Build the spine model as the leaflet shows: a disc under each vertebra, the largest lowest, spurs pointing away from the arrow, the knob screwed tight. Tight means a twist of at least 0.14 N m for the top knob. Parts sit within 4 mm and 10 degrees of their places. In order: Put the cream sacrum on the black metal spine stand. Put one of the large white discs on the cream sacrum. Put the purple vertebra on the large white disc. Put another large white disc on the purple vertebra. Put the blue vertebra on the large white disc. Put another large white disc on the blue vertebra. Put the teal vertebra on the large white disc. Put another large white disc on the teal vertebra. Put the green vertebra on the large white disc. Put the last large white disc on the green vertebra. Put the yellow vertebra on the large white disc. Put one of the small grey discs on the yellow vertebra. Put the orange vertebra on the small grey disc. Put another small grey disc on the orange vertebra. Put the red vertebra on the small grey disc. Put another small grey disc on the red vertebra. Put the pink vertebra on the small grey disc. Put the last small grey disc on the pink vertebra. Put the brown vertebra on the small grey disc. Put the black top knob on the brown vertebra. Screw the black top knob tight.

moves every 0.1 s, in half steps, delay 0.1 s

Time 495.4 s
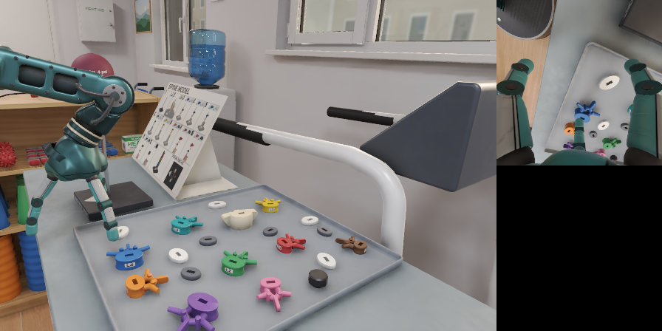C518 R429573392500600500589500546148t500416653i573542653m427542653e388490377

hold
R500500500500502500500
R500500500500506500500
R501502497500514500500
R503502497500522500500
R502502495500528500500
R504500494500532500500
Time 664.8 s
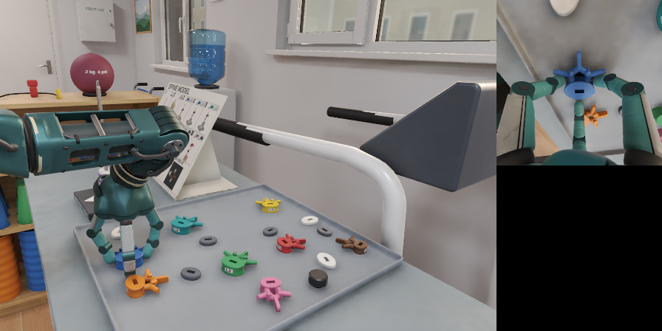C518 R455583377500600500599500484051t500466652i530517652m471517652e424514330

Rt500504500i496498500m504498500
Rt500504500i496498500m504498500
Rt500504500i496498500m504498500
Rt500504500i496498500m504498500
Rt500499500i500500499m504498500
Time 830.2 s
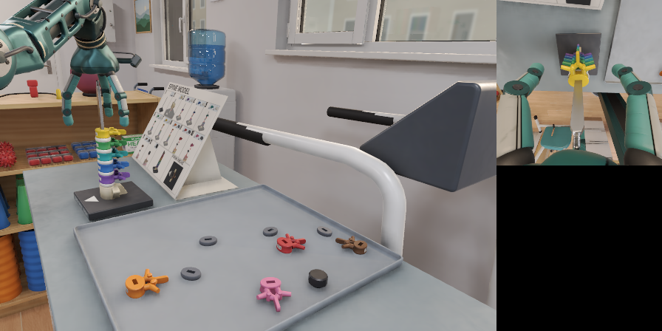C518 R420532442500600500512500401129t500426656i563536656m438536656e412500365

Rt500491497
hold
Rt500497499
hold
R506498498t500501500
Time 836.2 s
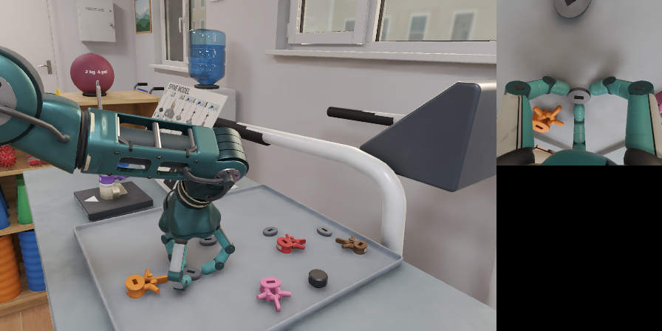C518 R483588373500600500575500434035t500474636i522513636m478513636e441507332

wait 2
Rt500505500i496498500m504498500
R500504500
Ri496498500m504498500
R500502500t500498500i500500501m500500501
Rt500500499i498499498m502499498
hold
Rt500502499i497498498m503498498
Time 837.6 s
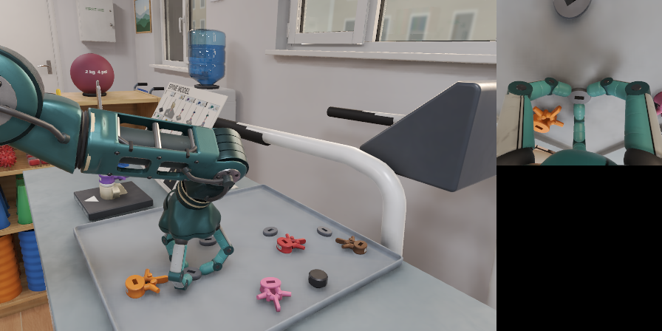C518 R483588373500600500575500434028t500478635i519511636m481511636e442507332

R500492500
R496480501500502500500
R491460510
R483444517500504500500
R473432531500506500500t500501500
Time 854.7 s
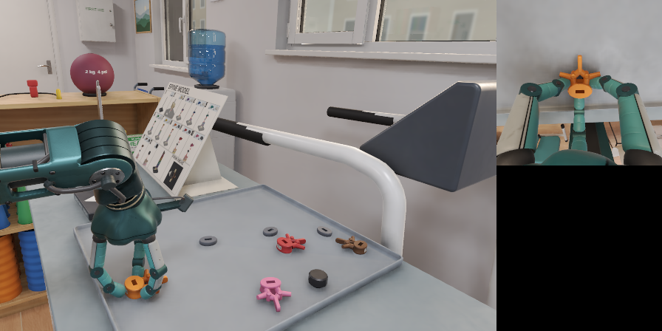C518 R462583361500600500503500400031t500474653i524514653m484510653e404520312

Rt500505499m504498498
hold
hold
Rt500503499
hold
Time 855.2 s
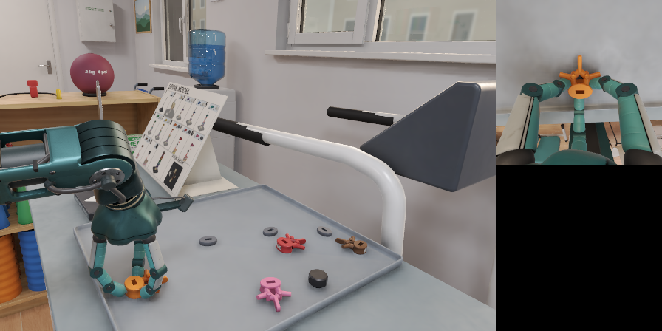C518 R462583361500600500503500400029t500476653i523513652m484510652e404520312

hold
R500490500
R499478503
R493460511
R488444519
R483432534500498500500
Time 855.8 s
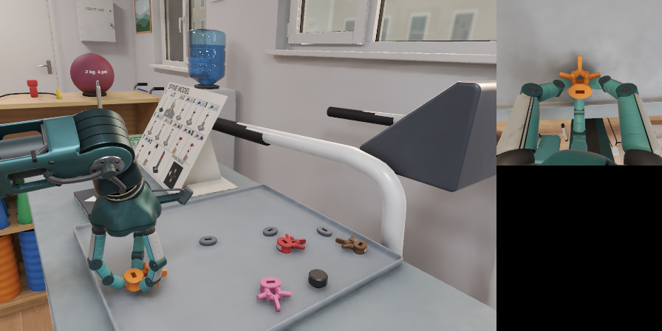C518 R461579362500600500503500400030t500476653i523513652m484509652e404520312

R477428547
R475428552500498500500
R475430552
R473430553501498502500
R471432554501498502500
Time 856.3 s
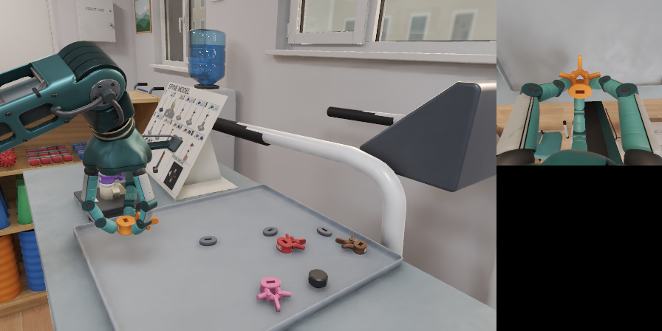C518 R455560373501600500504500400029t500476653i523513652m484509652e407520315

R472432556500498500500i495498499
R471432558500498500500i495498499
R471434558i495499499
R471434560501498502500i495499498
R470434561501496502500i495499498
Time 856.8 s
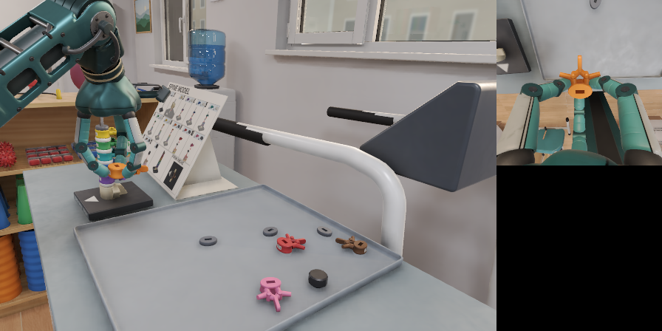C518 R448542388501600500506500400029t500476653i523513653m484509652e414518325

R468436561i495499498
R466438562500498500500i495499498
R466438562500498500500i495499499
R466438562i495499499
R466438562501496502500i495499499
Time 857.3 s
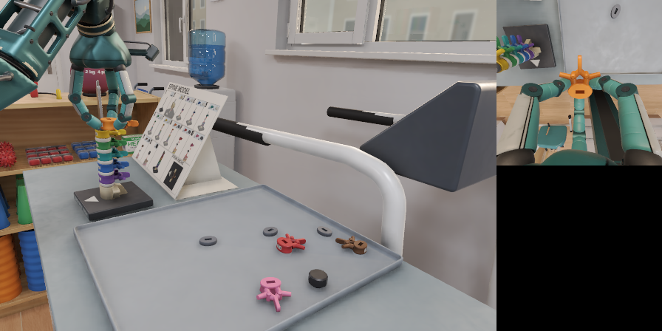C518 R439526404500600500508500400029t500476653i523513652m484509652e418512343

R468438561i495499498
R470438561502498499500i495499498
R468440561502498499500i495499498
R465446565500496500500i495499498
R463462572500496500500i495499499
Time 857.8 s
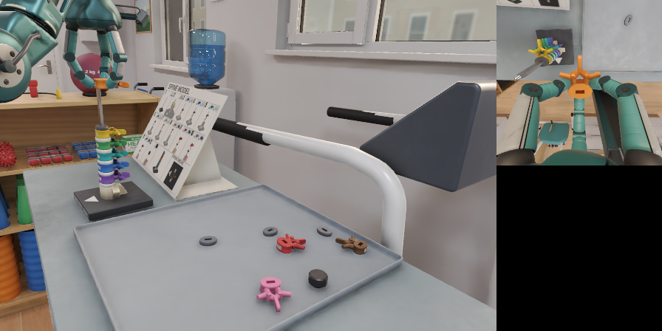C518 R431509421500600500510500401029t500476653i523513652m484509652e419501362

R461478577i495499499
R463496572502498499500i495499499
R468508563i495499498
R480516542i494499498m504498498
R490514523t500504498i494499498m505498498
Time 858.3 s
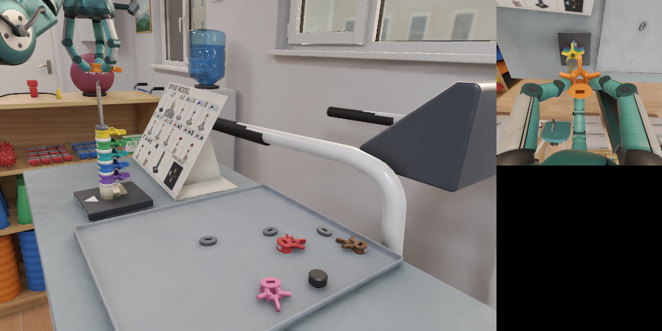C518 R421505440500600500513500401029t500476653i523513652m484509652e414491374

R495508508i495499499
Ri495499499m504498499
Rt500503499i495499499
Ri494499498m504498498
Ri494499498
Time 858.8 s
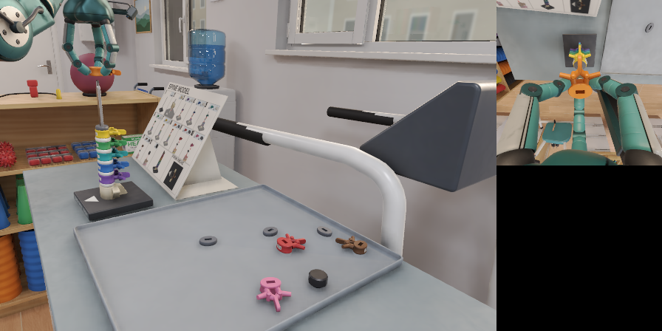C518 R419507443500600501513501401029t500476652i523513652m484509653e413490374

Ri494499498
R502500499i495499499
Ri495499499
Ri495499499
Ri494499498
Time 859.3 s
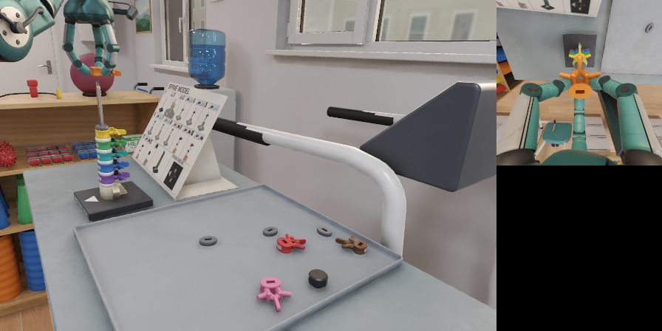C518 R420507443500600501513501401029t500476652i523513653m484509652e413491374

Ri494499498
R500504500i494499498
R499508498i495499498
R499508498i495499498
R499508498i495499498
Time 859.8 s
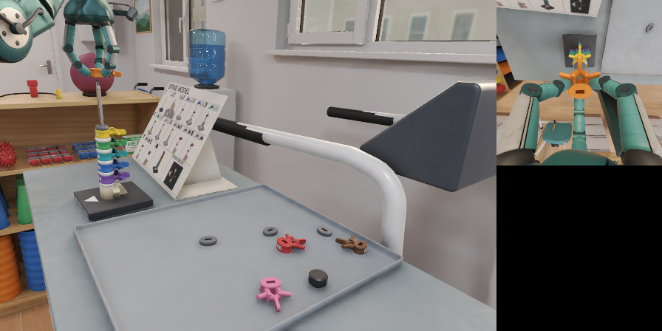C518 R419508443500600501513501401029t500476652i522513652m484509652e413491374

Ri495499499
R500504500i495499499
R500504500i495499499
R500504500i494499498
R500502500i494499498
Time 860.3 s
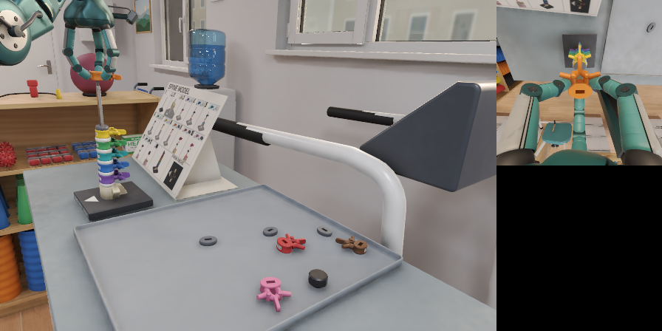C518 R419509443500600501513501401029t500476652i523513653m484509652e413492373

R500504500i494499498
R500506500i495499498
R500506500i495499498
R500504500i495499498
R500504500i495499499
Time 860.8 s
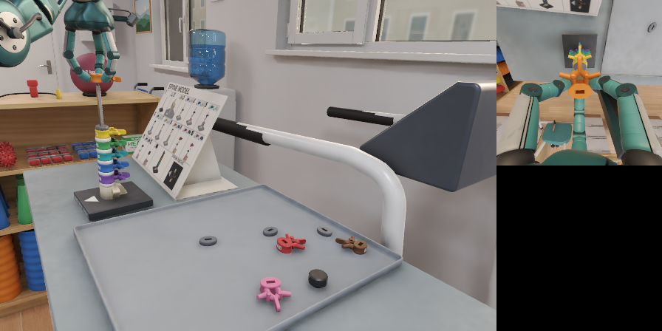C518 R419510443500600501513501401029t500476652i522513652m484509652e413492373

R499506498i495499499
R499506498i495499499
R500506500i494499498
R500506500i494499498
Ri494499498
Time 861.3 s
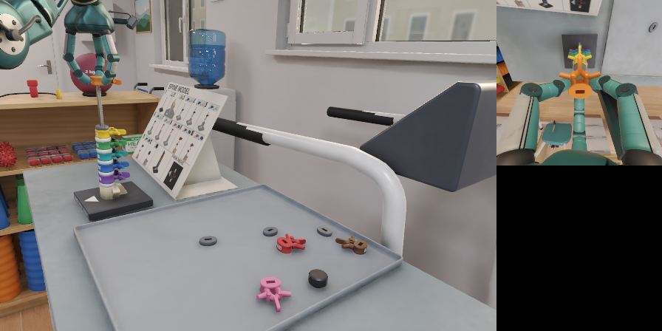C518 R419512443500600501513501401029t500476652i523513652m484509652e412493372

Ri495499498m504498499
Ri495499499m504498499
Ri495499499
Ri495499498m504498498
Ri495499498
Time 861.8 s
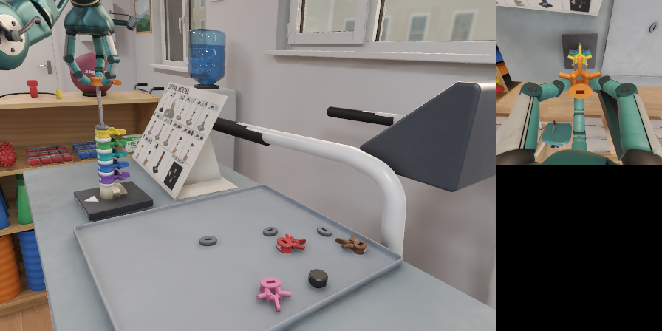C518 R419512443500600501513501401029t500476652i523513652m484509653e412493372

Ri495499498
Ri495499499
Ri495499499
Ri495499499
Ri495499498
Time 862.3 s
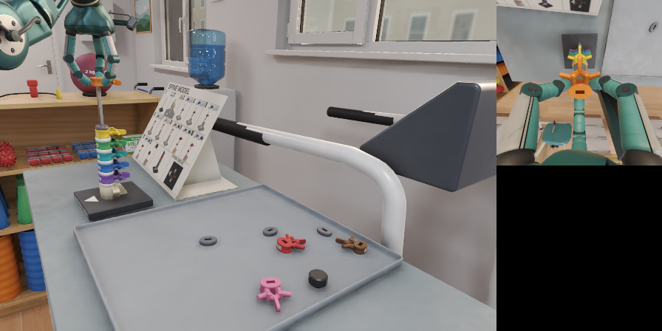C518 R419512443500600501513501401029t500476652i523513652m484509652e412493372

R502502499i495499498
R502504499i495499498
R500504500i495499499
R500504500i495499499
R500504500i495499499
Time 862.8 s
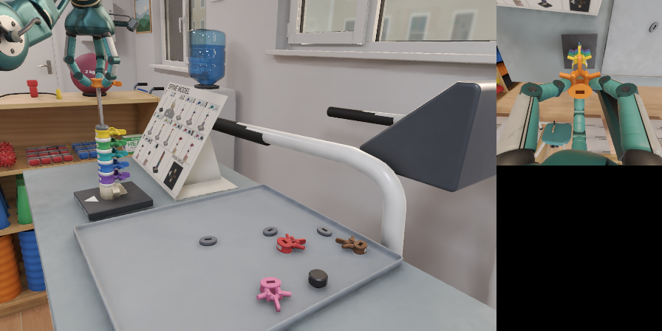C518 R419513443500600501513501401029t500476652i523513652m484509652e412493372

R500506500i495499498
R500506500i495499498
R500506500i495499498
R500506500i495499499
R500508500i495499499
